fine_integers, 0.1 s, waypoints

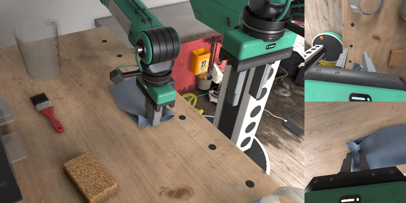R 510 224 13, 0 -5 -100, -8 -100 5, 21. L 454 431 205, -1 0 -100, 100 -9 -1, 40. Camera 831 706 523, -43 -65 -62, -85 52 4
50958,22390,1345,30865,-1219,-14,2129,45429,43078,20459,-23160,-21189,152,3967

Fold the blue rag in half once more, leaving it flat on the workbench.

50941,21746,1039,30713,-1208,-60,1367,45504,43058,20428,-23167,-21184,153,3967
